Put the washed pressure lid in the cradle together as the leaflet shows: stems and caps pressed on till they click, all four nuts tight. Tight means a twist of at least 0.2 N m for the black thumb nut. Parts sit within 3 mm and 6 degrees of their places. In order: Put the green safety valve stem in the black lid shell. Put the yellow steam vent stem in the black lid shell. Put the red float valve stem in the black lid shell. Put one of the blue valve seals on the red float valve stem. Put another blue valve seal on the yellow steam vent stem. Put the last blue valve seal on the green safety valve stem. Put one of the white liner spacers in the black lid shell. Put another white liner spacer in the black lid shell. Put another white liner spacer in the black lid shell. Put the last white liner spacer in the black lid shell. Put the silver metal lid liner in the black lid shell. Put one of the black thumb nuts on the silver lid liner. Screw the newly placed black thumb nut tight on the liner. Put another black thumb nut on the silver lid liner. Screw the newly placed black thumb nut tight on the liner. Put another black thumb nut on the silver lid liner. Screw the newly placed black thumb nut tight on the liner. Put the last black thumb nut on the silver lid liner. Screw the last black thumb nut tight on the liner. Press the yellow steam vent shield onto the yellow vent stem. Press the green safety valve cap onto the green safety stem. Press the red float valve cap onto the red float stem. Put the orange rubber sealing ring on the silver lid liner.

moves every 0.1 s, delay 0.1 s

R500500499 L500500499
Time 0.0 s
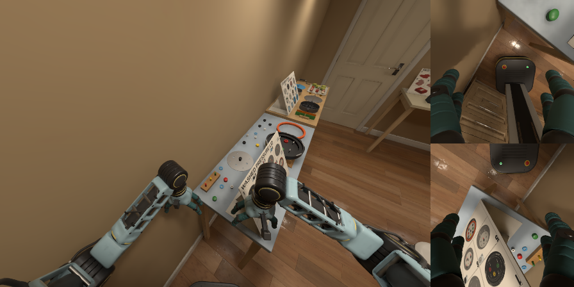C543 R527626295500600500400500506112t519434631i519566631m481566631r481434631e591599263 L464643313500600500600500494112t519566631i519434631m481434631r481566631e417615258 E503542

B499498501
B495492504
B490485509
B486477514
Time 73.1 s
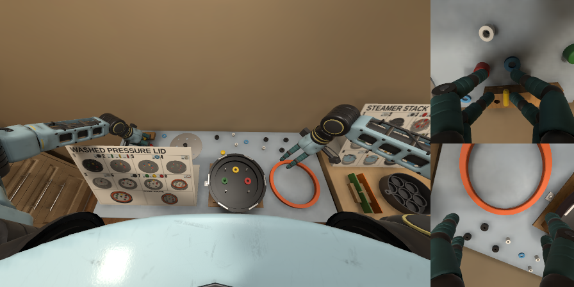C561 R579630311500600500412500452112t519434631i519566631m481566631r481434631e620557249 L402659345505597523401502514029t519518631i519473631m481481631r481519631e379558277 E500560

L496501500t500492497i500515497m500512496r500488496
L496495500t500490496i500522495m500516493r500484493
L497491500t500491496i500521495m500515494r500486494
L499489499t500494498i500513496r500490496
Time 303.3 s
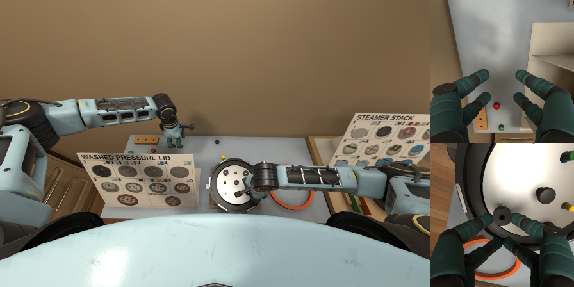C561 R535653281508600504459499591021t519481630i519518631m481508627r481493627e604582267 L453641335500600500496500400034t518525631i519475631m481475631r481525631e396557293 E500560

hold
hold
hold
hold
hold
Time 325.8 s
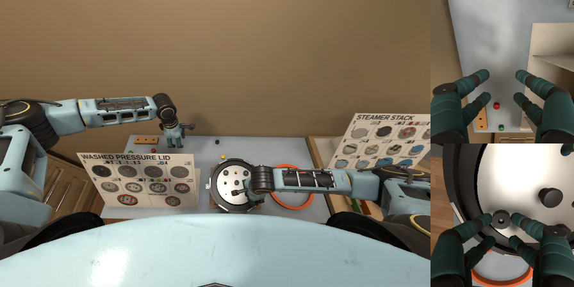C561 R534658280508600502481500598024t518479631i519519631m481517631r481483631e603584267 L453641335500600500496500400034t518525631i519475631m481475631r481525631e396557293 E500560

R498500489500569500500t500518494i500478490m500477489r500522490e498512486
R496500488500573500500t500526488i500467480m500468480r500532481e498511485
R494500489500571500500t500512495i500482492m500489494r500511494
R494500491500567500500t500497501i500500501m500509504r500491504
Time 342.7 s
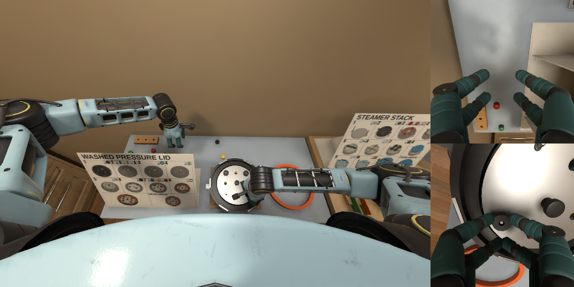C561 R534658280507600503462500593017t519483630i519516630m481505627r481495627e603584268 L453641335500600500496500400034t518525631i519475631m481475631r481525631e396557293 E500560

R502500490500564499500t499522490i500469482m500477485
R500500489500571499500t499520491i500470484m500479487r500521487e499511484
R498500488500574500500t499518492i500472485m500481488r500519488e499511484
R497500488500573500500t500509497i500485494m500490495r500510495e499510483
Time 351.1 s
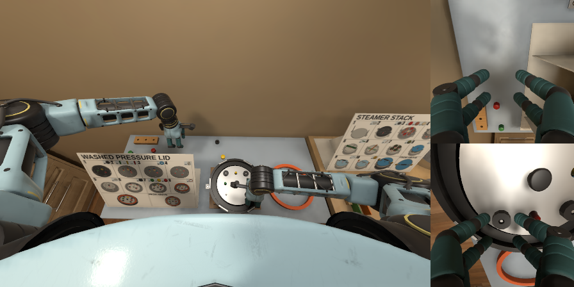C561 R534658278508600500506500600030t519477631i519523631m481522631r481478631e603586265 L453641335500600500496500400034t518525631i519475631m481475631r481525631e396557293 E500560

R500500504500470499500t500499500i500496500m500497500r500503500
R501500502500488500500t500507498i500492498m500492498r500508498
Rt500516494i500480492m500480492r500520492
R500500500t500524489i500470483m500470483r500530483
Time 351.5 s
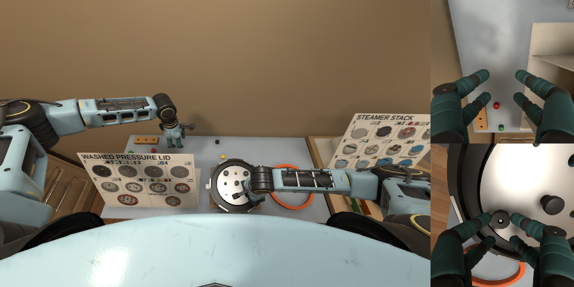C561 R534658280508600503461500592023t519479631i519518631m481517631r481483630e603584267 L453641335500600500496500400034t518525631i519475631m481475631r481525631e396557293 E500560

Rt500524488i500469482m500475484r500525484
Rt499520491i500473485m500484490r500516490
Rt500518492i500475487m500487492r500513492
Rt500518493m500487493r500513493
R500499498500507500500t500522490i500470483m500482489r500518489
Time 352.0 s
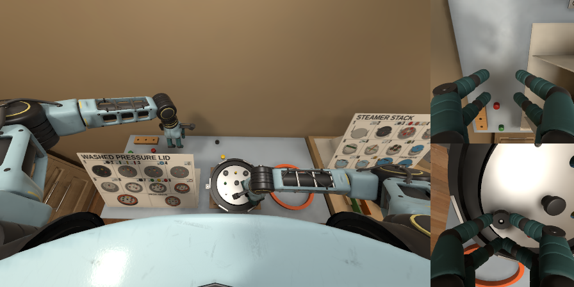C561 R534659280508600503460500592019t519481630i519516630m481505626r481495626e603584267 L453641335500600500496500400034t518525631i519475631m481475631r481525631e396557293 E500560

R501499496500519500500t500523490i500469482m500481488r500519488
R501500495500531500500t500523489
R501500493500540500500i500468481e500506493
R500500492500546500500m500480487e500506492
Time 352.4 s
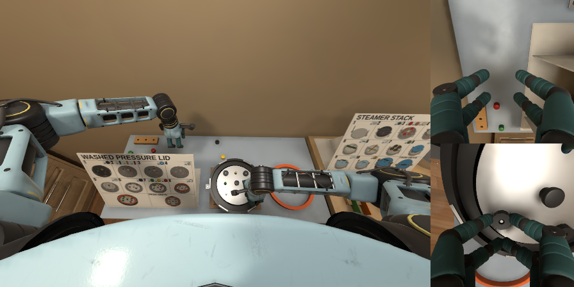C561 R534659279508600502478500597019t518481630i519516630m481505626r481495626e603585266 L453641335500600500496500400034t518525631i519475631m481475631r481525631e396557293 E500560

R502500492500548499500
R502499492500549500500t500519492
R502500492500549500500
R503500490500549500500t499517492i500471483
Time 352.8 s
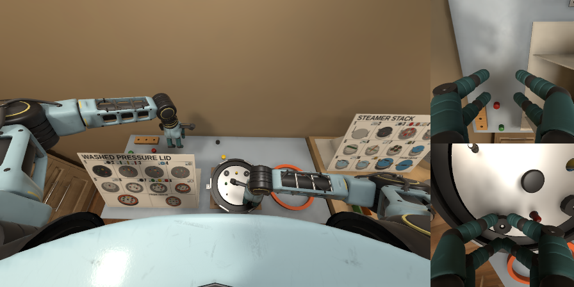C561 R533658277507600497532500595011t519487628i519514629m481505626r481495626e603588262 L454641335500600500496500400034t518525631i519475631m481475631r481525631e397557292 E500560

R503499490500548499500t499519491i500471482m500478486r500522486
R503499489499546499500t500509496i500485493m500488494r500512494e500505490
R502500487499543499500t500494502i500503501m500501500r500499500
R504499487499523500500t500491503i500507501m500502500r500498500
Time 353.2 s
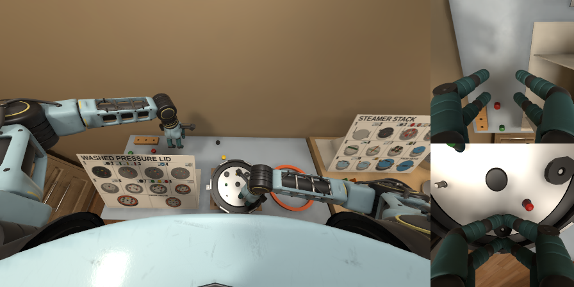C561 R532658275504600494582500557000t519494625i519507627m481506626r481495626e603591256 L454641334500600499496499400034t518525631i519475631m481475631r481525631e397557291 E500560

R507498489499490499500t500490502i500509501m500504500r500496500
R511498491499459499500t500494501i500510502m500504500r500496500
R502499496501505500500
R500500497501522501500i500508501
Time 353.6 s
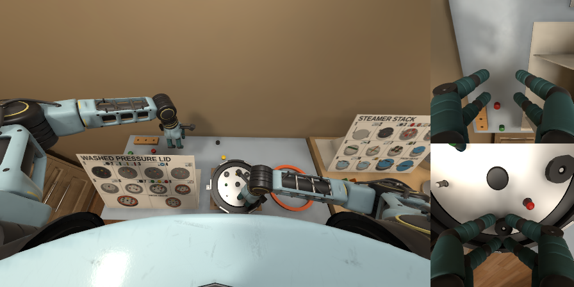C561 R533658275505600494575500566015t519484628i519515629m481510627r481490627e603591257 L454641334500600500496500400034t518525631i519475631m481475631r481525631e397557291 E500560

Ri500503500
hold
hold
Rt500496501i500503500m500507502r500493502
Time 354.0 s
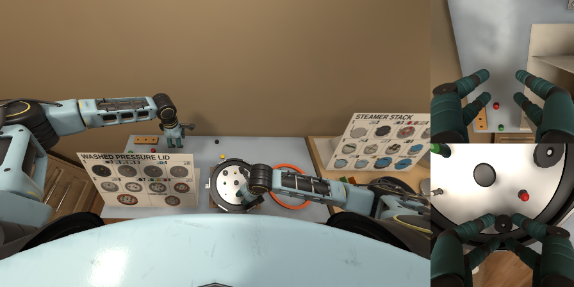C561 R530658277502600494589500545021t519483628i519520629m481511627r481489627e601592257 L453641335500600500496500400034t518525631i519475631m481475631r481525631e396557293 E500560

R500498499500498500500t500494502i500503501m500510503r500490503
R502498499500488500500t500494502i500504501m500511503r500489503
R504499500500474500500t500496502m500508503r500492503e502493510
R506500503500455500500t500497501i500502501m500505502r500495502e502490515
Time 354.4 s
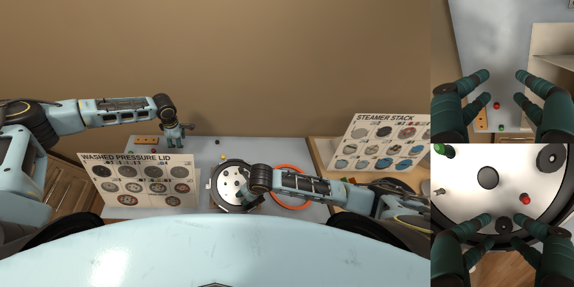C561 R531658277503600494585500552030t519478630i519523630m481521630r481480630e601592257 L453641335500600500496500400034t518525631i519475631m481475631r481525631e396557293 E500560

R506500507500440500500m500503501r500497501e502487518
R505500509500431500500e501487519
R503499510500430500500r500498500
R501499509500439500500m500501500r500499500
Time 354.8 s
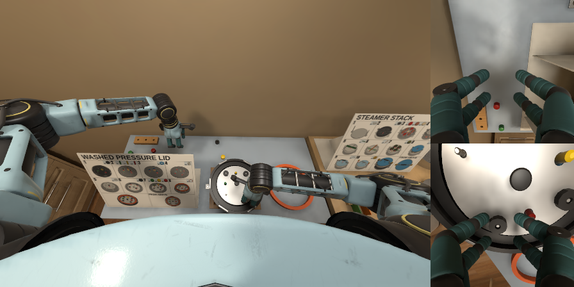C561 R533658279506600498531500595032t519475631i519523631m481524631r481476631e602588263 L453641335500600500496500400034t518525631i519475631m481475631r481525631e396557293 E500560

R500499507500452499500t499500500i500502500
R501500504500471500500i500501500
R501500502500486500500
Rt499503500
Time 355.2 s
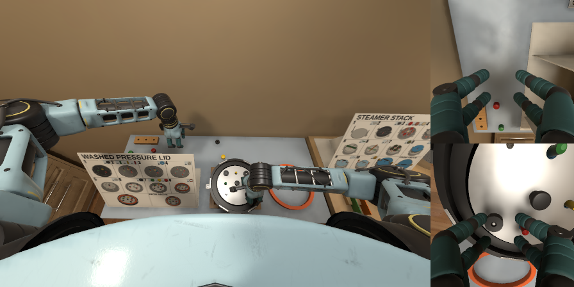C561 R533658282506600501478500598036t519472631i519525631m481525631r481475631e602585267 L453641335500600500496500400034t518525631i519475631m481475631r481525631e397557293 E500560

R502500501t499504500
hold
R503500501t499505499
R507500497501500499500
R511500494501499498500t499505499
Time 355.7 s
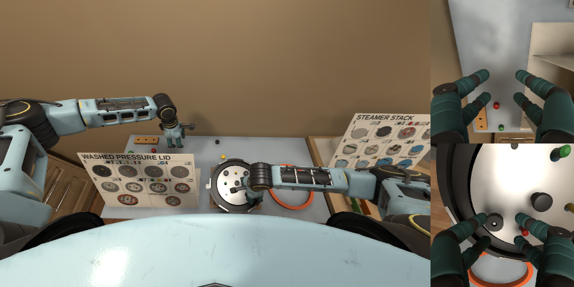C561 R533658282506600501476501597036t519473632i519525631m481525631r481475631e602585267 L453641335500600500496500400034t518525631i519475631m481475631r481525631e397557293 E500560

R510500494501499498500t500504499
hold
Rt500499500
hold
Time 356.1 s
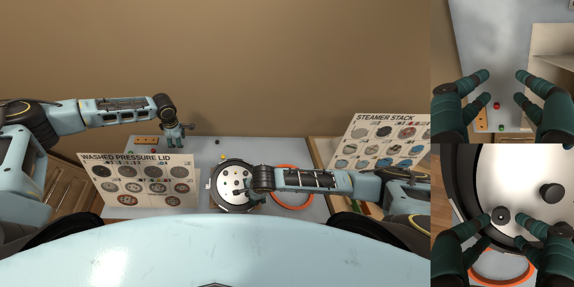C561 R535658280508600502474500597031t518478630i519525631m481525631r481475631e603584266 L453641335500600500496500400034t518525631i519475631m481475631r481525631e396557293 E500560

Rt500498500
Rt500510500i500489500m500488500r500512500
hold
Rt500502500i500496499m500496499r500504499
